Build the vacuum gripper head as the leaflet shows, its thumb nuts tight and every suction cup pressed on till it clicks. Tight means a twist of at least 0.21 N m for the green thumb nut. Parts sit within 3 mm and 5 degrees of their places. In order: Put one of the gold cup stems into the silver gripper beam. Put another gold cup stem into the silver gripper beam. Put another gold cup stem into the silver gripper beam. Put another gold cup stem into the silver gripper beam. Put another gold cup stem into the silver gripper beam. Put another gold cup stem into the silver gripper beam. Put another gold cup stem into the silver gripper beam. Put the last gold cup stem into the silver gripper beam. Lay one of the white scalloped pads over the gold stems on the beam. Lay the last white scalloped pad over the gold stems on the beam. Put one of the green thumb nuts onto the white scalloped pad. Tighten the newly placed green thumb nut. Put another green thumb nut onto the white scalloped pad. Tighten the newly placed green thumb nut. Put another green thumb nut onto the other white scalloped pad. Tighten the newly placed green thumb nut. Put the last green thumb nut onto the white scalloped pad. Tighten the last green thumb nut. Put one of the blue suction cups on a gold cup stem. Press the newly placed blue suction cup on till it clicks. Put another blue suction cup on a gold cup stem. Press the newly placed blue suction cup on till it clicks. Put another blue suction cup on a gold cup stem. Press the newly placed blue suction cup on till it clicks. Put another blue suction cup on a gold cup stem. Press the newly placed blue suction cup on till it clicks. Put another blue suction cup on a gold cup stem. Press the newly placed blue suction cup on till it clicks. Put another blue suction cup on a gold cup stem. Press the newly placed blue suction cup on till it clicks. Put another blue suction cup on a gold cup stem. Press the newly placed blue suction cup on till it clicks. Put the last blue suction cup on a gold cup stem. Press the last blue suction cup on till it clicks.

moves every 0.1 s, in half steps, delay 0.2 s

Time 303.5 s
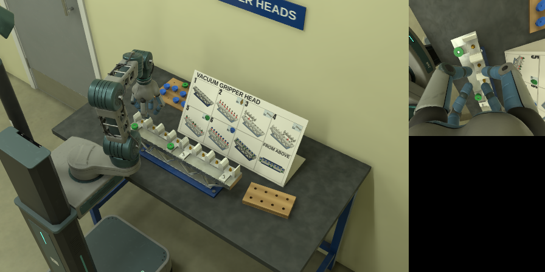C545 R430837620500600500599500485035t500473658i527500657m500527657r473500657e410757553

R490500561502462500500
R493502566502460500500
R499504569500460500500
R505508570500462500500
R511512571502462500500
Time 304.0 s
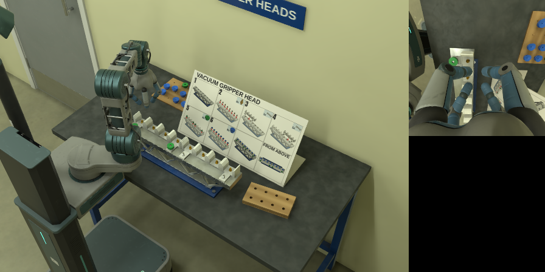C545 R426836636500600500598500521035t500473658i527500657m500527657r473500658e413756567

R513512570502460500500
R513512572502460498500
R513512572500462498500e511520567
R515514572500462498500
R517516570502462500500
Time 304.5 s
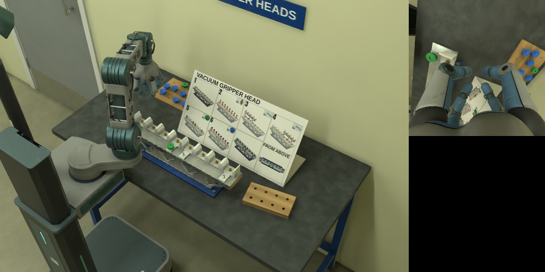C545 R429839655500600500584500555035t500473658i527500657m500527657r473500658e415758586

R519516571502460500500
R521520569500460498500
R529524571503462496500
R534532576505462495500
R540538577505462493500
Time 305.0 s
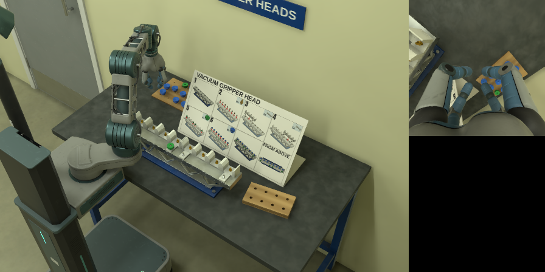C545 R433843673500600499559501581035t500473658i527500657m500527657r473500658e419765604

R544542576506462491500
R548544577506462491500
R551546575508462491500
R551546575508462491500
R549546573506462491500
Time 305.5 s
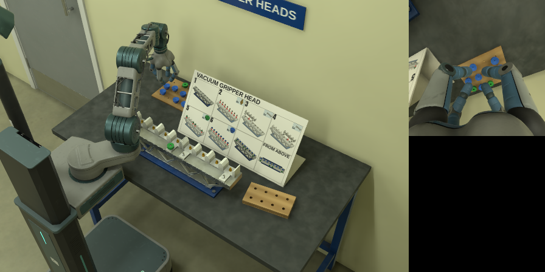C545 R444853693504600503527496596035t500473658i527500657m500527657r473500658e422775623

R545550572505466493500
R544558568505470493500
R540564557505482495500
R534566545e514570543
R524558533
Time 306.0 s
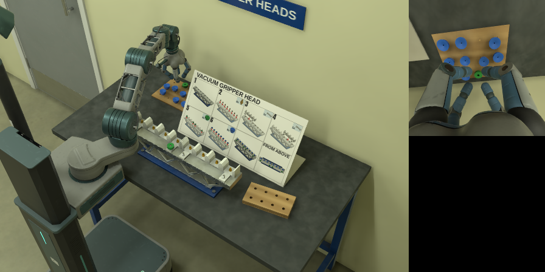C545 R457866712508599509495491599035t500473658i527500657m500527657r473500658e426789640

R518544522
R510520510
R504506503
hold
hold
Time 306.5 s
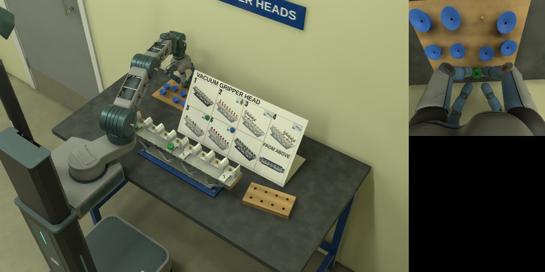C545 R463879720508599511492490599035t500473658i527500657m500527657r473500658e429802648

hold
R500510500
R500520500
R500524500
R500522502
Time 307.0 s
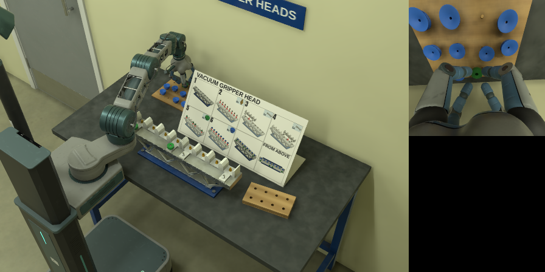C545 R463880720509599511492490599035t500473658i527500657m500527657r473500658e429802648

R500520500
R500518500
R500512500
hold
hold
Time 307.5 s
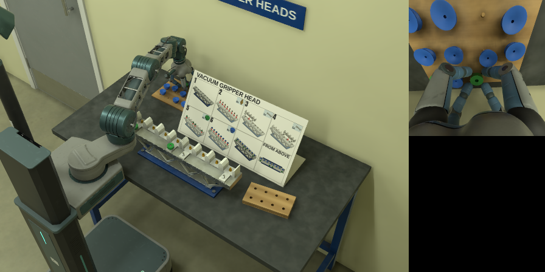C545 R463886720509599511492490599035t500473658i527500657m500527657r473500658e429805649

Rt500505500i495500500m500495500r505500500
hold
Rt500505500i495500500r505500500
Rt500505500i495500500m500495500r505500500
Rt500501500i495500500m500498500r501500500
Rt500502499i497500499m500497499r504500499
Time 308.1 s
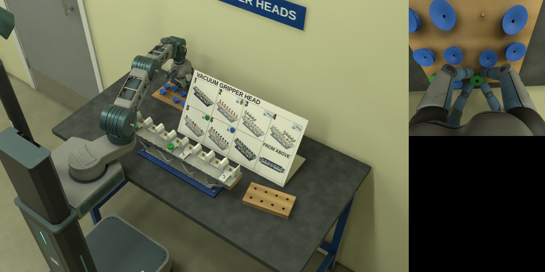C545 R463886720509599511492490599026t500478658i523500658m500523658r477500658e429805649

Rt500507497i490500495m500490495r511500495
R502498500t500511494i484500491m500484491r518500491
R502484500t500509496i487500494m500487494r514500493
R500466500t500508496i488500494
R497456495
R492454490500498500500
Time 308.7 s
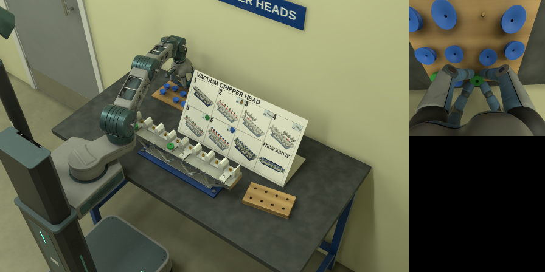C545 R463884720509599511492489599023t500480657i521500657m500521657r479500657e429805649

R484452477500494500500
R473450458500488500500
R464442444500484500500m500487494
R457438437498484502500t500509496i485500493m500485493r515500493e491434429
R454438434498482502500t500511495i483500491m500484492r517500491e488438426
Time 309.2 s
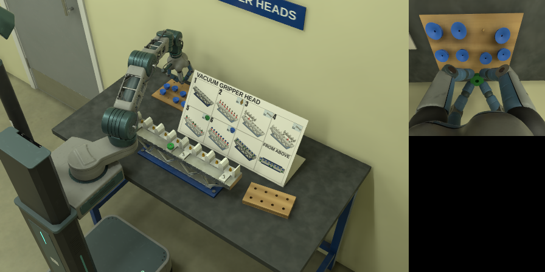C545 R459871714509599512487489598023t500480657i521500657m500521657r479500657e428794642

R452440432498482502500m500483492r518500491e484438424
R453442428498482502500e483442421
R456446422498480502500
R459456417498480502500
R460462413500482502500
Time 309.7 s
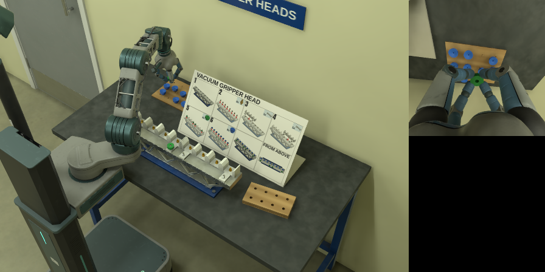C545 R447856696507599513471489595022t500480657i521500657m500521657r479500657e424776622

R461468409498482502500
R463474405498480502500
R463476405498480502500
R463476405498482502500
R463476405498482502500
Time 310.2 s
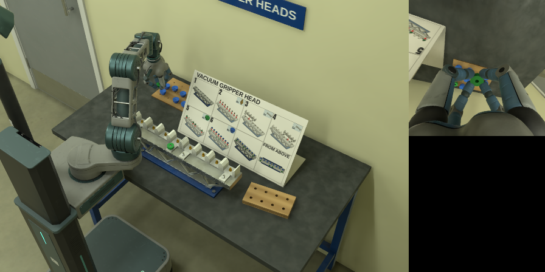C545 R436847673504599514455489589022t500480657i521500657m500521657r479500657e419764598

R465476406498480502500
R467476406498480502500
R470478404498482502500
R478480402498480502500
R493482399498480502500
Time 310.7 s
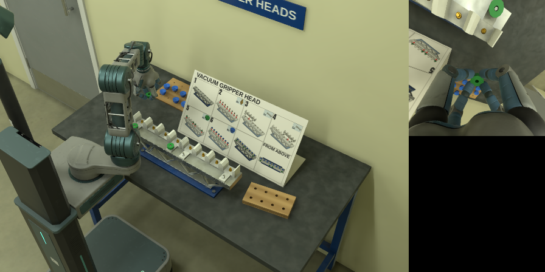C545 R427841648502599515441489580022t500480657i521500657m500521657r479500657e414757573

R513488401498484500500
R531494404498488500500
R548500409498490502500
R559504416498492502500
R564506421500492502500
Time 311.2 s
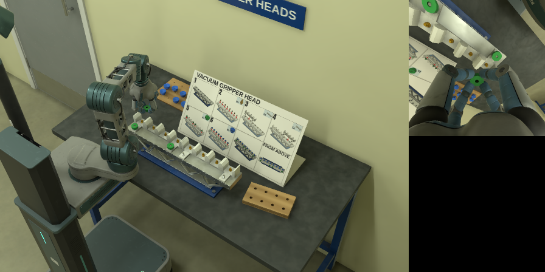C545 R429838622500599514430490571022t500480657i520500657m500521657r479500657e409756548

R566506423500492500500
R566506423498492500500
R568506422498494500500
R568504422498494500500
R566506421498494498500
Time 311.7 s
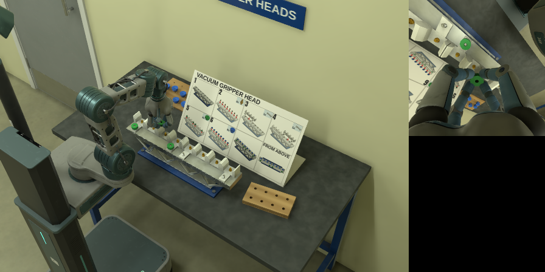C545 R446839601498599514425489565022t500480657i520500657m500521657r479500657e402756540

R565516425500494498500e515502495
R562528433500494500500
R547542448
R532550470
R515548485498500498500
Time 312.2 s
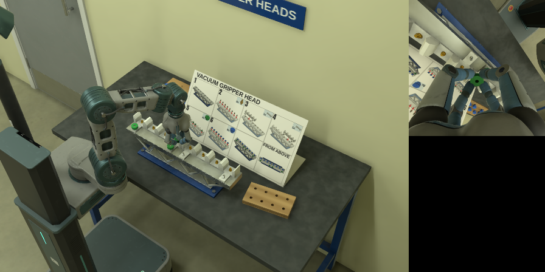C545 R463844582497599514422489561022t500480657i520500657m500521657r479500657e405757539

R505538493
R500522500
hold
hold
hold
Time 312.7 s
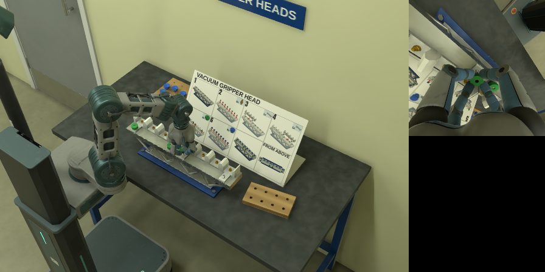C545 R466853579497599514421489561022t500480657i520500657m500521657r479500657e410757541

R500500500
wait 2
R500502498
R500506498
R500508498
R500508500
R500508500
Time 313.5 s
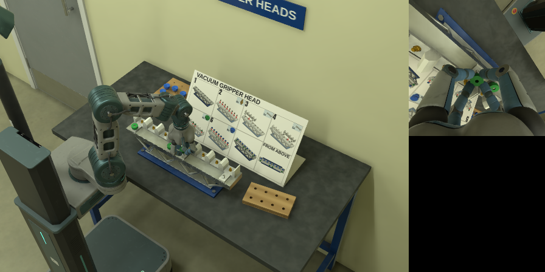C545 R466854579498599514421490561022t500480657i520500657m500521657r479500657e410757541

R500508500
R500508500
R500508500
R500508500
R500506500
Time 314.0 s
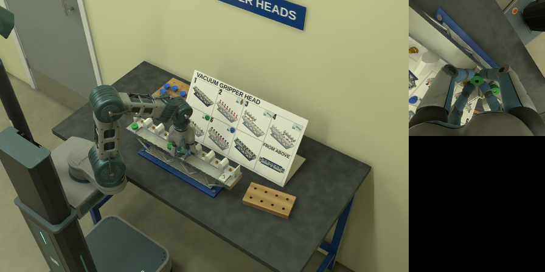C545 R466856579498599514421490561022t500480657i520500657m500521657r479500657e411757541

hold
hold
Rm499482491r519500490
hold
hold
Rt500505498i492500496m500491496r510500496
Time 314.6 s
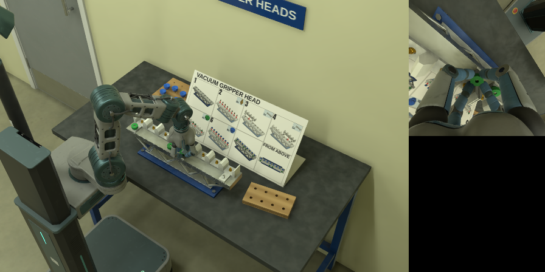C545 R466857579498599514421490561024t500480657i521500657m500522657r478500658e412758541

Rt500501500i499500500m500501500r499500500
Rt500498500i502500500m500502500r498500500
Rt500496500i504500500m500504500r496500500
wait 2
Rt500498500
Ri501500500r499500500
R500498500t500498500i501500500
R500490500i501500500
R500484502496500499500
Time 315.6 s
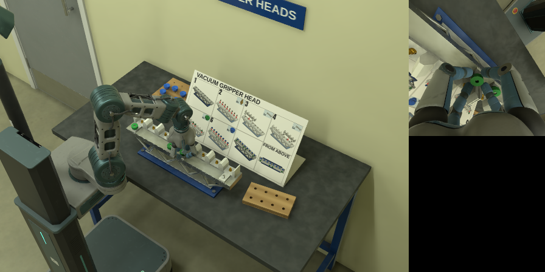C545 R466857579498599514421490561032t500475657i525500657m500526657r474500658e412758541

R500480502490500498500
R499480504484500497500t500511500i489500500m500488500r513500499
R497484504480500496500
R497490504484500497500t500512500i489500500m500488500r511500500
R497496504490498498500t500505497i492500496m500491496r509500496
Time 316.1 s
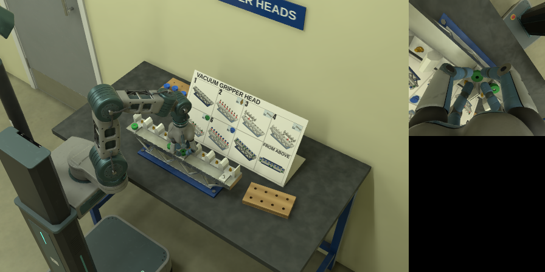C545 R466853579499600506421496561024t500479657i522500657m500522658r479500658e410757542

R500502500t500503500i497500500m500497500r502500500
R500504500t500505498i492500496m500491496r509500496
R500506500t500511495i484500492m500483491r516500491
R498508500t500501500i498500500m500497499r502500499
R498510500t500505497i492500496m500491495r509500495
